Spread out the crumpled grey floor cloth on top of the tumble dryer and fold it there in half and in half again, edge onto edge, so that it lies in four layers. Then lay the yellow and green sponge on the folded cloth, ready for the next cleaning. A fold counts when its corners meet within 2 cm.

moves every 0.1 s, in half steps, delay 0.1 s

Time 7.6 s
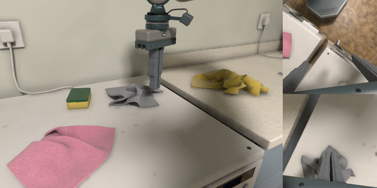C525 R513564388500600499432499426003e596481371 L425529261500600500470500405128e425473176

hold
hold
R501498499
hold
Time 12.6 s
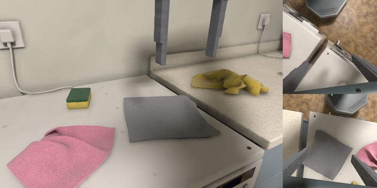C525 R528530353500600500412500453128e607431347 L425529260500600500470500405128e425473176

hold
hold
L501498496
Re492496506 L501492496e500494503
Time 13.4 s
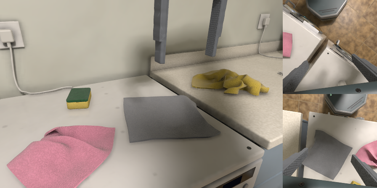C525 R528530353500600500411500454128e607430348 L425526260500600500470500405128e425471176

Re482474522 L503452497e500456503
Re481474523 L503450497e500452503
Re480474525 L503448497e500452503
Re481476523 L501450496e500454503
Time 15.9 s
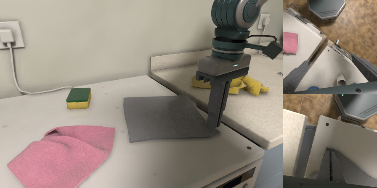C525 R549573351500600499418500442003e600440366 L425509260500600500470500405128e425453176

R503506491501512501500
R504502484500522500500
R505502480500530500500
R506502479500534500500
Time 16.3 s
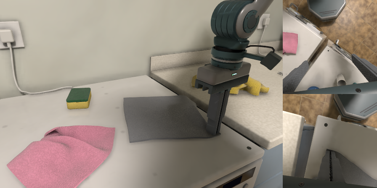C525 R549577351500600500415500447003e600444367 L425509260500600500470500405128e425453176

R506502479500536500500
R506502479500536500500
R506502476499536499500
R506502476499534499500
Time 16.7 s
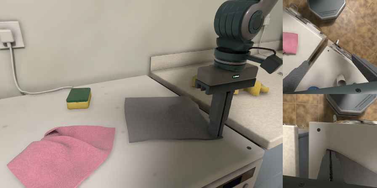C525 R549577348500600501407500462003e601445367 L425509260500600500470500405128e425453176

R505502483499526499500
R502496489
R501464493
R496426496500502500526
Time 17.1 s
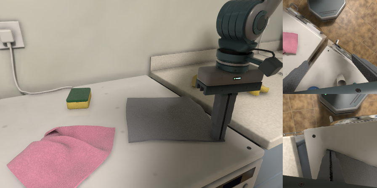C525 R550577345500600500402501480003e602446367 L425509260500600500470500405128e425453176

R479396502
R458386507500502500540
R437388512499504501533
R423392518499506501540
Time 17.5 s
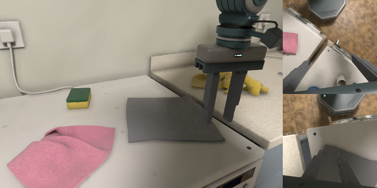C525 R548566346501600501402501481042e604435362 L425509261500600500470500405128e425453176

R416394520499506501532
R413394520500506500540
R414392519500506500533
R419398517500506500500
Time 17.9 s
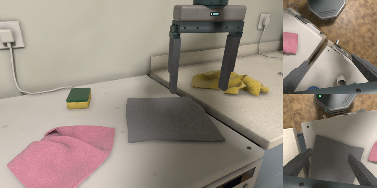C525 R533545350500600500401500484123e603431361 L425509261500600500470500405128e425453176

R441426511
R469460504
hold
hold
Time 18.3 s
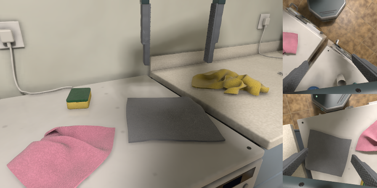C525 R522532352501600500401501487128e600433363 L425509260500600500470500405128e425453176

hold
hold
R502540518500504500492
R501580540500506500483
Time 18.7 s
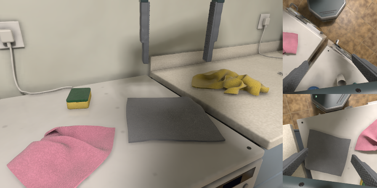C525 R522532352501600500401501487128e600433363 L425509260500600500470500405128e425453176

R505614556500506500500
R505622562500506500492
R508622562501508501500
R506620558501508501497
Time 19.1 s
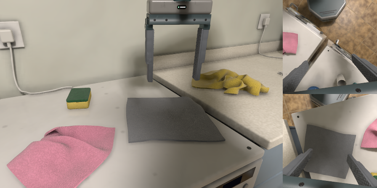C525 R522545359501600500401501490103e598441367 L425509260500600500470500405128e425453176

R504610545
R504600531
R503588517
R502574507
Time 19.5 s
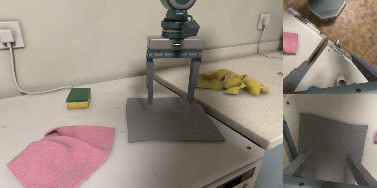C525 R523567369501600499400500494100e595454371 L425509260500600500470500405128e425453176

R503550500
R500524497
R493504493501488501500
R484504491501476501500
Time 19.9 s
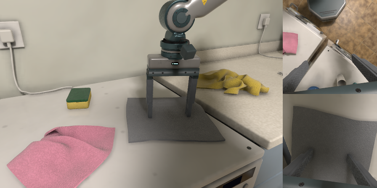C525 R523577370500600500400500494100e593461372 L425509260500600500470500405128e425453176

R478502488500466500500
R478502488500464500500
R484502491500474500500
R491496492
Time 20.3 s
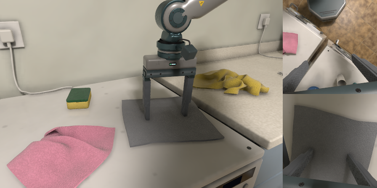C525 R520577369500600500402500478100e593465373 L425509260500600500470500405128e425453176

R494464495
R489428500500502500508
R465408517500524500500
R440412529500550500510
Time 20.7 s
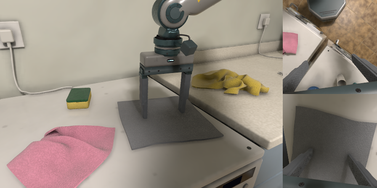C525 R519575369500600500404500473102e593464373 L425509261500600500470500405128e425453176

R412430541500574500500
R396442553500586500510
R386448558500592500500
R389452555500588500500
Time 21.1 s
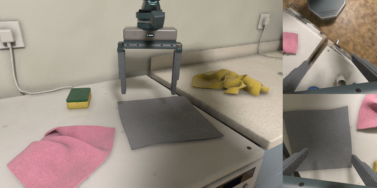C525 R506560376500600500400500508128e589475374 L425509260500600500470500405128e425453176

R421464535501564501500
hold
R489490503503512500500
hold
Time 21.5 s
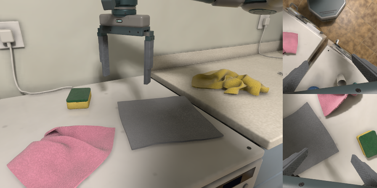C525 R491554383500600499412501547128e576494374 L425509261500600500470500405128e425453176

hold
hold
R489538515500504500460
R480574528500508500460
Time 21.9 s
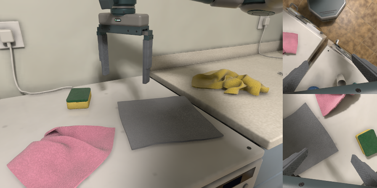C525 R491554383500600500412500548128e575495373 L425509260500600500470500405128e425453176

R477598531500510500460
R483596525501508501460
R491588513501504501460
R497576506501502501480
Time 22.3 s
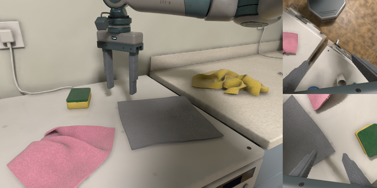C525 R487567388501600499415501552060e571502372 L425509261500600500470500405128e425453176

R500552500
hold
hold
hold
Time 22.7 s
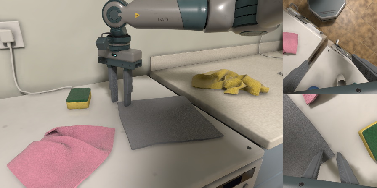C525 R487577389500600499415501553040e570506371 L425509260500600500470500405128e425453176

hold
R507504495501500501487
R510504493501500501473
R514504491
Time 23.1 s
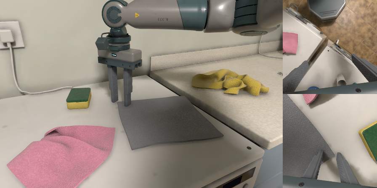C525 R487577389500600499415501553030e570506371 L425509260500600500470500405128e425453176

R515504490500500500493
R517504488500500500494
R514504488
R511498488
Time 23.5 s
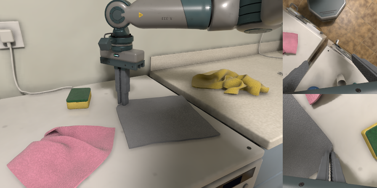C525 R489577388500600500415500553005e572505371 L425509260500600500470500405128e425453176

R509490487500502500500
R510466474500518500500
R514440458500536500500
R516420441500548500500
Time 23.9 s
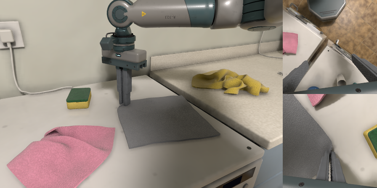C525 R490577387500600500416500553005e574503371 L425509261500600500470500405128e425453176

R519416427500552500500
R522424414499552499500
R523434407499550499500
R527448400499550499500
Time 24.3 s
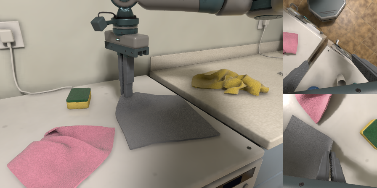C525 R493563375500600501436499577005e578496373 L425509260500600500470500405128e425453176

R529460396499550499500
R528474390497550500500
R528488387497550500500
R528506387497550500500
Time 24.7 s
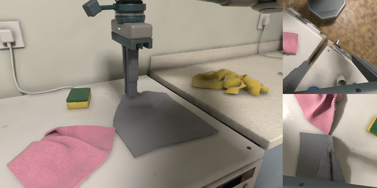C525 R497556358500600501461499592005e580493373 L425509260500600500470500405128e425453176

R528522390499552499500
R527540397500552500500
R526554404500554500500
R522568414499556501500
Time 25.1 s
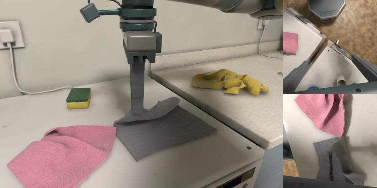C525 R501559340500600501490499599005e579498372 L425509260500600500470500405128e425453176

R519574427497556500500
R514556450497540500500
R508530474499522499500
R504508490500508500500
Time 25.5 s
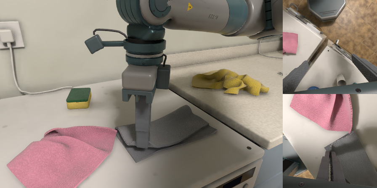C525 R504570328500600500520500598005e578509369 L425509260500600500470500405128e425453176

hold
hold
R501498499
hold
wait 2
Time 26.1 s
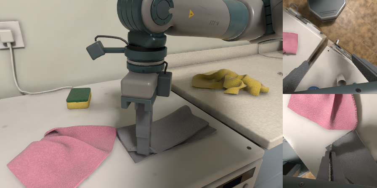C525 R505572327500600500524500597005e578510368 L425509260500600500470500405128e425453176

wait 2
R491478519500502500500
R477458539500504500500
R468444558500506500500
R467442559500506500500
R471450549501506501500
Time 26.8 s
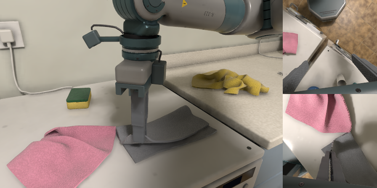C525 R502567332500600500526500597005e577507370 L425509260500600500470500405128e425453176

R480466533501506501500
R497496506
R512524481
R519546465
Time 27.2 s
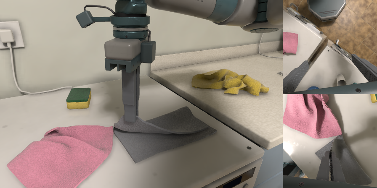C525 R498561339500600500529500596005e576504371 L425509261500600500470500405128e425453176

R520554464
R514556470
R513554477
R509536484
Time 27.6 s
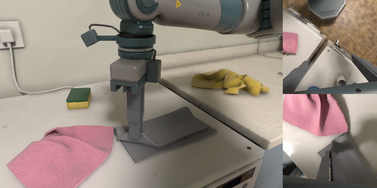C525 R500570334500600500529500596005e577508369 L425509260500600500470500405128e425453176

R505518491
hold
hold
hold
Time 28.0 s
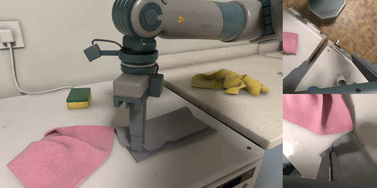C525 R501575332500600500529500596005e578510368 L425509260500600500470500405128e425453176

R498498490500500500517
R496498480500500500539
R495498473
R493498472
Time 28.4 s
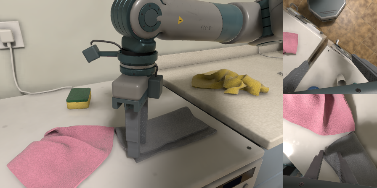C525 R501575331500600500529500596044e577512368 L425509260500600500470500405128e425453176

R490496464
R487496452
R487496444e451542482
R487492444e447526489
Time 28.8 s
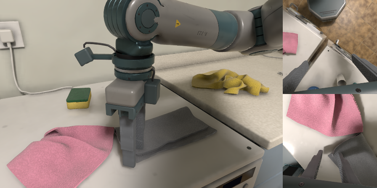C525 R499575324500600500529500596044e573517366 L425509260500600500470500405128e425453176

R493470461e455486507
R501444482500502500500e468458520
R522422515500520500500e507428531
R544416541500540500497
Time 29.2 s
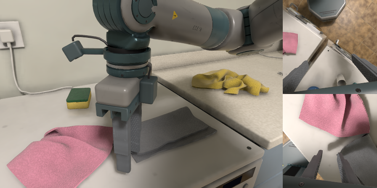C525 R498569319500600500530500595044e566517367 L425509260500600500470500405128e425453176

R565416563500556500500
R575420572499564499500
R575424575499566499500
R569428570500562500500
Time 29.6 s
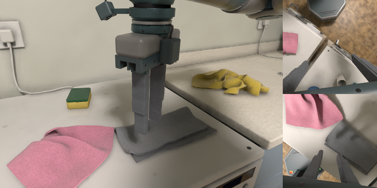C525 R508555329500600500558500581041e578497373 L425509261500600500470500405128e425453176

R565432568500558500500e590284488
R568430571500562500500e589288466
R574426577500566500500
R563438561500554500500
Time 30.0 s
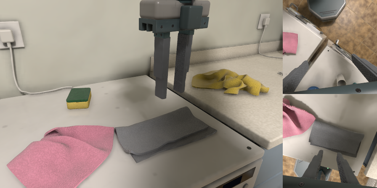C525 R519544342500600500584500555041e595460372 L425509260500600500470500405128e425453176

R538462535500532500500
R516484512
hold
hold
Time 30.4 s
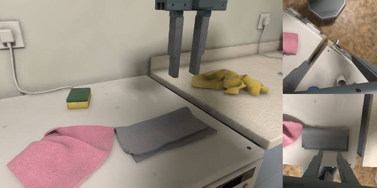C525 R526538348500600500593500538041e604441365 L425509260500600500470500405128e425453176

hold
hold
hold
R503498497
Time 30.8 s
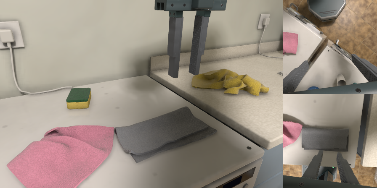C525 R526538348500600500593500538041e604441364 L425509260500600500470500405128e425453176

R501498496
hold
R501498496
R503498497
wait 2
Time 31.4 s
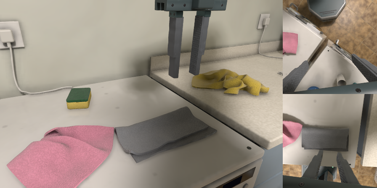C525 R526538348500600500592500538041e604441365 L425509260500600500470500405128e425453176

R529540507500530500500
R556582516500560500500
R576614524500582500500
R580620525501584501500
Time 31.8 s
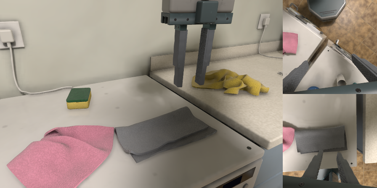C525 R531546349501600499598500518041e605440364 L425509260500600500470500405128e425453176

R570614521501574501500
R557608515503558500500
R536600509501536499500
R517588502
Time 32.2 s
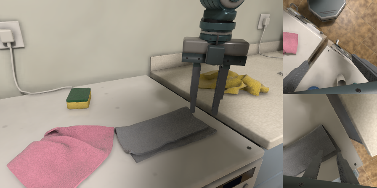C525 R542566353500600500597500477041e606441364 L425509260500600500470500405128e425453176

R507558498
R504528498
hold
hold
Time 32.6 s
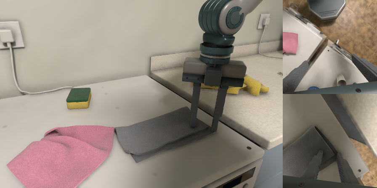C525 R544576354500600500596499473041e603449367 L425509261500600500470500405128e425453176

R503500497500500500497
R501500499500500500509
hold
hold
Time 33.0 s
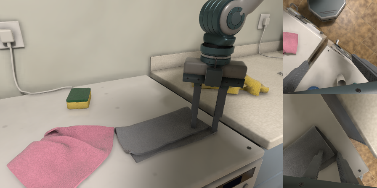C525 R544576354500600500596500473040e603449367 L425509260500600500470500405128e425453176

R500498497
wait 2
R496500499500500500490
R492498500500500500490
R489498500500500500490
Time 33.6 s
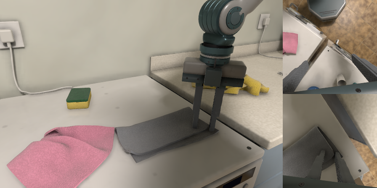C525 R543576354500600500596500473030e603449367 L425509260500600500470500405128e425453176

R487498502500500500490
R487500502500500500490
R487498502501500501490
R492490500501500501495
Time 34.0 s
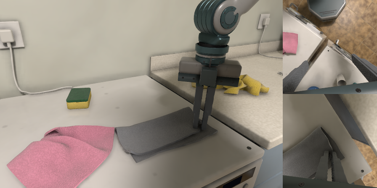C525 R541576354500600500596499473009e602451368 L425509260500600500470500405128e425453176

R499478499500500500495
R504458498
R507438498
R508424497
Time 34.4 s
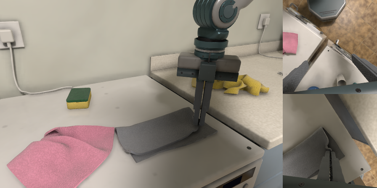C525 R540572355500600500596500473003e603449367 L425509261500600500470500405128e425453176

R511422494
R521454492
R529494492
R534534490
